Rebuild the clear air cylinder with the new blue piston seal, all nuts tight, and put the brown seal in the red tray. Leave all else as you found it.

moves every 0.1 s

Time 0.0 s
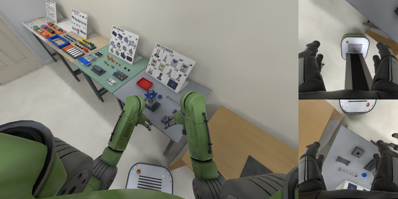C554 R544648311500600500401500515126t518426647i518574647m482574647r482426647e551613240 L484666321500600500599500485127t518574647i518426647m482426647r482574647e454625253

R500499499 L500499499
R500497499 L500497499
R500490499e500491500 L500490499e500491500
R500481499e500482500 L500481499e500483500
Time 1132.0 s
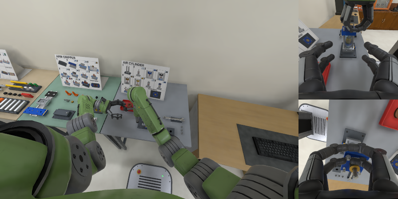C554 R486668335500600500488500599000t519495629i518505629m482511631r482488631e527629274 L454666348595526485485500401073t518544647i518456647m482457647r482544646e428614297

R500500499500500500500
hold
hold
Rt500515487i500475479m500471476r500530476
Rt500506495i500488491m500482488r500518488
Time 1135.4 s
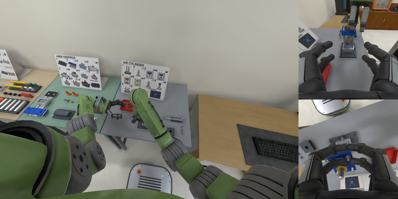C554 R488668332500600500408500540000t518492630i518505630m482512630r482488630e529628270 L453666348595526485485500401073t518544647i518456647m482457647r482544646e428614297

R499499499500510500500t500504499i500494497m500494498r500507497
R497500501500529500500t500504498m500493497r500508496
R495500503500543500500t500505498i500493496m500492496r500509496
R495500504500548500500t500505497i500492495r500510495
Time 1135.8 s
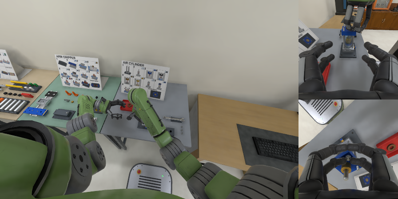C554 R487668333500600500434500575000t518493630i518504630m482511630r482488631e528629272 L453666348595526485485500401073t518544647i518456647m482457647r482544646e428614297

R496500505500549501500i500491494m500491495
R497500506500549501500t500506496i500490494m500490494r500512494
R498500505500538500500i500490493m500489494
R499500502501519500500t501507496i500489493m500488494r500513493
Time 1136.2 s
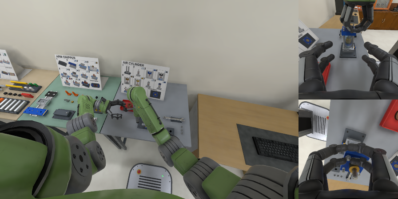C554 R486668335500600500487500599000t518493630i518504630m482511630r482488631e526629274 L453666348595526485485500401073t518544647i518456647m482457647r482544646e427614297

Rt501507495i500488492m500488493r500514492
Rt500508495i500487492m500487493r500515492
R500500499500500500500i500487491m500486492r500516491
Rt500509494i500486490m500485491
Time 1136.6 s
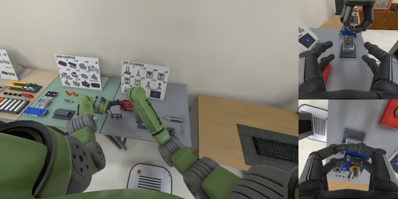C554 R486668335500600500489500599000t518493630i518504630m482511630r482488631e526630274 L453666348595526485485500401073t518544647i518456647m482457647r482544646e427614297

Ri500485490r500517490
R500499499500499501500t500508494i500487491m500486491r500515491
Rt500501498i500497496m500493496r500508496
Rt500494500i500507499m500501499r500500499
Rt500491501i500511501m500504500r500497500
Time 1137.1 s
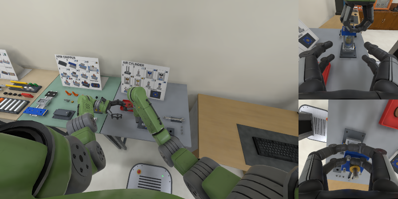C554 R486668335500600500489500599000t518492629i518505629m482511630r482488631e526630274 L453666348595526485485500401073t518544647i518456647m482457647r482544646e428614297

Rt500493501m500505500r500496500
Rm500504501
hold
Rr500499500
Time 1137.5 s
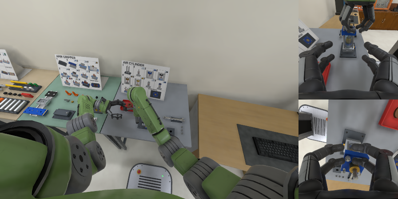C554 R486668335500600500489500599014t518485630i518515631m482516630r482484631e527630274 L454666348595526485485500401073t518544647i518456647m482457647r482544646e428614297

R502499497500490500500r500501500
R502500494500471500500r500501500
R503500492500457500500
R504499492500452500500
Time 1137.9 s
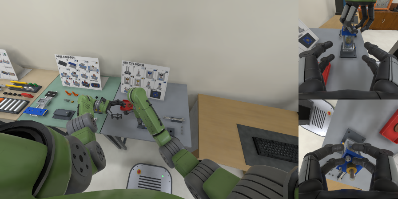C554 R486668334500600500456500590014t518485630i518515631m482516631r482485631e527630272 L454666348595526485485500401073t518544647i518456647m482457647r482544646e428614297

R506499493500451500500
R507499494500451500500
R506499496500462500500
R503499497500481500500
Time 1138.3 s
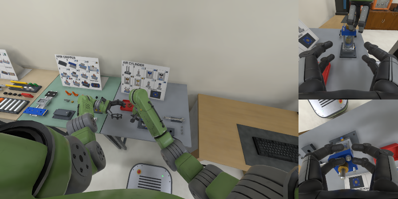C554 R488668332500600500410500544014t518485630i518515631m482516631r482485631e529629270 L454666348595526485485500401073t518544647i518456647m482457647r482544646e428614297

hold
R501500499
R501500499500500500500
Rt500505500i500495500m500495500r500505500
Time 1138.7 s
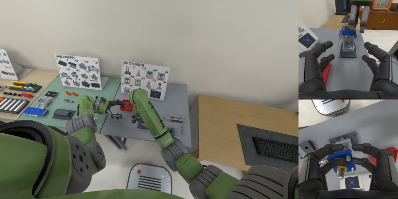C554 R488668331500600500408500540014t518485630i518515631m482516631r482485631e529629270 L454666348595526485485500401073t518544647i518456647m482457647r482544646e428614297

R501499499
Ri500495500m500495500r500505500
Rt500503501i500495500m500495500r500501500
Rt500503501i500495500m500500499r500500499
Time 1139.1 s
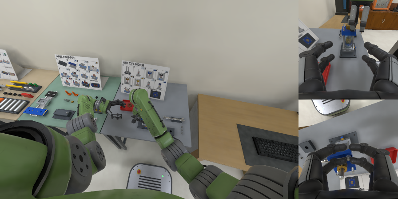C554 R488668332500600500408500540004t518490630i518510631m482512631r482488631e529629270 L454666348595526485485500401073t518544647i518456647m482457647r482544646e428614297

Rt500503500i500495499m500500499
Rt500504500i500496500
Rt500501498i500497498m500496498r500504498
Rt500502498i500495497m500494498r500506498
Rt500503497i500494496m500493497r500507497
Ri500494497m500492497r500508497
Rt500504497i500494496m500491496r500508496
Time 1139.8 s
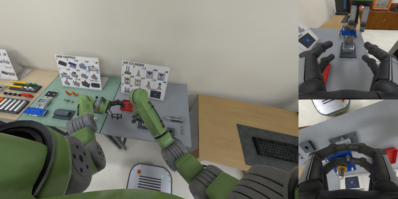C554 R488668332500600500408500540000t518493630i518505630m482511631r482488631e529629270 L454666348595526485485500401073t518544647i518456647m482457647r482544646e428614297

R500500500500510500500t500505497i500493495m500490495r500509495
R497500501500529500500i500492495r500510494
R496500503500543500500t500505497m500489494r500511494
R496501504500548500500t500506497i500491495m500488494r500512494
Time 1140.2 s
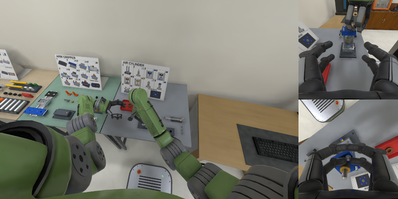C554 R487668333500600500428500569000t518493630i518504629m482511631r482488631e528629272 L454666348595526485485500401073t518544647i518456647m482457647r482544646e428614297

R496501505500549500500t500506496i500490494m500487493r500513493
R498501506500549500500t500507496
R499501505500538501500i500489493m500486492r500515492
R500501502500519501500t500508495i500488492m500485491r500515491
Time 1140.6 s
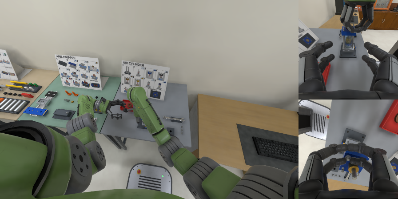C554 R486668335500600500484500599000t518493630i518504629m482511631r482487631e526630274 L453666348595526485485500401073t518544647i518456647m482457647r482544646e428614297

R500501500500505500500m500485491r500516491
Ri500487491m500484490r500517490
Rt500509494i500486491m500483490r500518490
Rt500507495i500488492m500485491r500516491
Rt500501498i500497497m500493495r500509495
Rt500494501i500508501m500501499r500501499
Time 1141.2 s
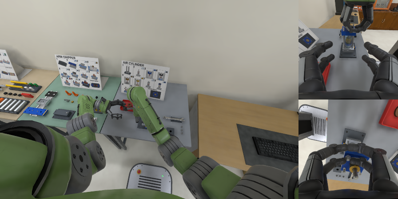C554 R486668336500600500490500599000t518494629i518504629m482511631r482487631e526630275 L453666348595526485485500401073t518544647i518456647m482457647r482544646e427614297

Rt500491501i500511501m500505500r500497500
R500500499
Ri500506501r500497501
hold
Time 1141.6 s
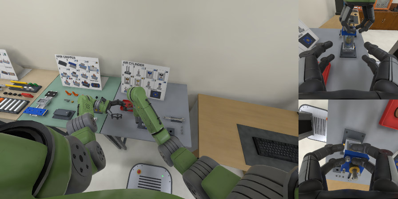C554 R486668335500600500489500599013t518485630i518514630m482515630r482485630e526630274 L454666348595526485485500401073t518544647i518456647m482457647r482544646e428614297

hold
R502499497500489501500
R503499494500471500500
R504499492500457500500
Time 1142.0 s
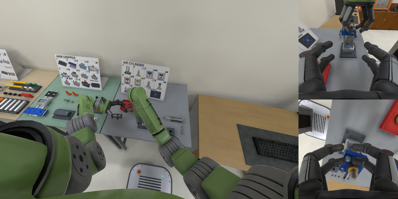C554 R486668334500600500471500596015t518484630i518515630m482516631r482484631e527630273 L454666348595526485485500401073t518544647i518456647m482457647r482544646e428614297

R504499492500452500500
R505499493500452500500
R507500494500452500500
R506500496500462500500
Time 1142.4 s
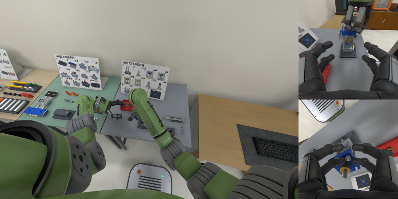C554 R488668332500600500417500555015t518484630i518515630m482516631r482484631e529630271 L454666348595526485485500401073t518544647i518456647m482457647r482544646e428614297

R504500497500480500500
hold
hold
hold
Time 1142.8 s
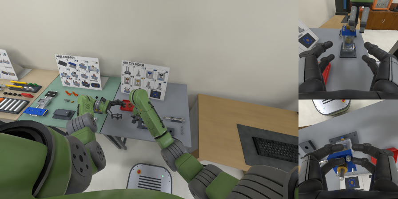C554 R489668331500600500408500540015t518484630i518515630m482516631r482484631e529629270 L454666348595526485485500401073t518544647i518456647m482457647r482544646e428614297

hold
Rt500504500i500497500m500497500r500503500
Rt500506500i500495500m500495500r500505500
R500499499m500495500r500505500
Rt500504500i500495500m500498500r500505500
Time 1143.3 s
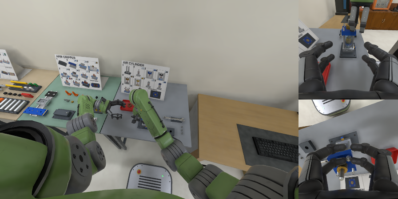C554 R489668332500600500408500540006t518489630i518511631m482513631r482487631e529629270 L454666348595526485485500401073t518544647i518456647m482457647r482544646e428614297

R501499499t500503500i500495500m500501499r500501499
Rt500503500i500495500r500501499
Rt500503500i500495500
Rt500504500
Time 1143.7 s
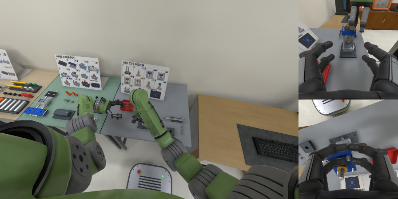C554 R489668332500600500408500540000t518493631i518506631m482514630r482488631e529629270 L453666348595526485485500401073t518544647i518456647m482457647r482544646e428614297

Rt500501499i500496498m500496499r500504498
Rt500502497i500495496m500495498r500506497
Rt500503497i500494496m500494498r500507497
Rt500503498
R500500499500503500500m500494498r500507497
R498500501500519500500t500504498i500494496m500493497r500508496
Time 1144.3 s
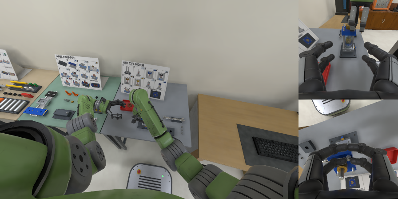C554 R488668332500600500409500542000t518493630i518505630m482512630r482488631e529629270 L453666348595526485485500401073t518544647i518456647m482457647r482544646e428614297

R496500502500537500500i500493496r500509496
R495500504500547500500i500492495m500492496r500510495
R495500505500548500500t500505497m500491496
R497500506500548501500i500491495m500491495r500512494
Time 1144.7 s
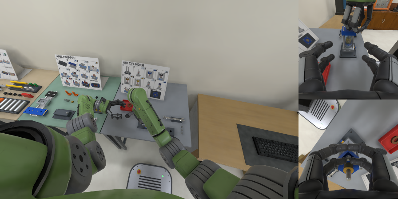C554 R486668334500600500448500585000t518493630i518505630m482511630r482488631e527630273 L453666348595526485485500401073t518544647i518456647m482457647r482544646e428614297

R498500506500545501500t500506496i500490494m500490494
R499500504500529500500r500514493
R499500501501512500500t500507495i500489493m500489493r500514492
R500500500i500488492m500488493r500515492
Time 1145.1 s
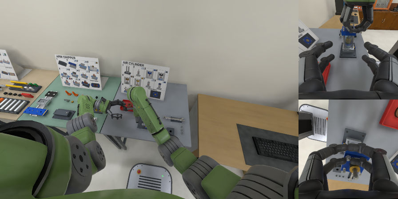C554 R486668335500600500489500599000t518493630i518505630m482511630r482488631e526630275 L453666348595526485485500401073t518544647i518456647m482457647r482544646e427614297

Rt500508495i500487492m500487492r500516491
hold
Rt500504497i500493495m500491495r500512494
Rt500497499i500503499m500498498r500503497
Rt500491501i500510501m500504500r500498500
Ri500511501m500505501r500497500
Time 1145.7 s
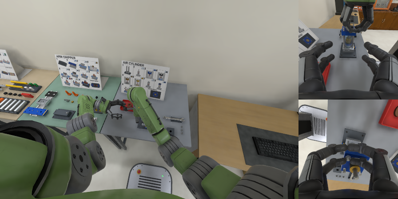C554 R486668335500600500490500599001t518490629i518507629m482511629r482487630e526630274 L453666348595526485485500401073t518544647i518456647m482457647r482544646e428614297

Rr500496500
Rm500502501r500497501
hold
R501499498500496500500r500500501
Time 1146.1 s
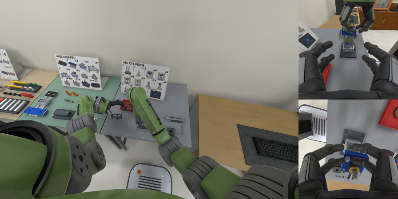C554 R486668335500600500489500599015t518485631i518515630m482516631r482483631e527630274 L454666348595526485485500401073t518544647i518456647m482457647r482544646e428614297

R502499496500480500500r500501500
R503500493500463500500
R504500492500453500500
R505499492500451500500
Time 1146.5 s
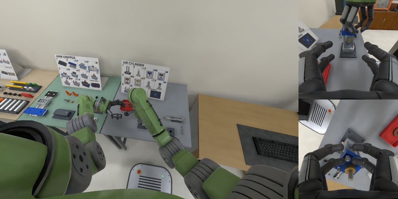C554 R487668334500600500448500585015t518485631i518516630m482516631r482484631e528630272 L454666348595526485485500401073t518544647i518456647m482457647r482544646e428614297

R506499493500451500500
R506499495500455500500
R505499497500471500500
hold
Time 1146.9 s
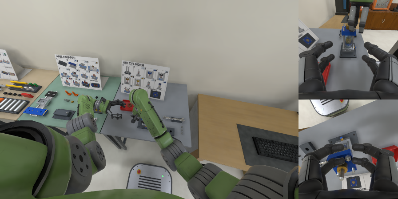C554 R488668332499600500409499542015t518485631i518516630m482516631r482484631e529630270 L454666348595526485485500401073t518544647i518456647m482457647r482544646e428614297

hold
hold
R501499498500500500500t500505500i500495500m500495500r500505500
R501499498
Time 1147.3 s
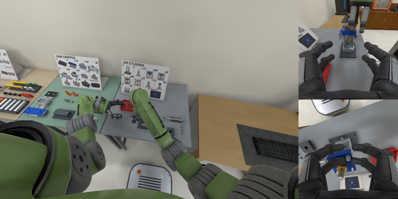C554 R489668332500600500408500540013t518486631i518515630m482515631r482485631e529630270 L454666348595526485485500401073t518544647i518456647m482457647r482544646e428614297

Rm500495500r500505500
Rt500503500i500495500m500499499r500501499
Rt500503500i500495500m500500499r500500499
Rt500503500i500495500
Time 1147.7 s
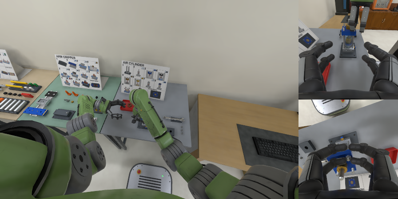C554 R488668332500600500408500540001t518491631i518508631m482513631r482487631e529630270 L454666348595526485485500401073t518544647i518456647m482457647r482544646e428614297

Rt500504500i500495500
Rt500504500
Rt500501498i500497498m500496498r500504498
Rt500501497i500495496m500495497r500506497
Rt500503497i500494496m500494497r500507497
Rm500494498
Ri500494497m500493497r500507497
Rt500504498m500492497r500508497
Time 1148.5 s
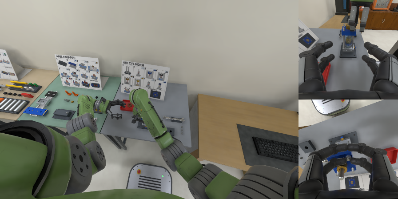C554 R488668332500600500408500540000t518493630i518505630m482512630r482488630e529630270 L454666348595526485485500401073t518544647i518456647m482457647r482544646e428614297

R499500499500510500500i500493496m500491496r500509496
R497500501500529500500t500505497i500492495r500510495
R495500503500543500500i500491495m500490495
R495500504500548500500t500506496m500489494r500511494
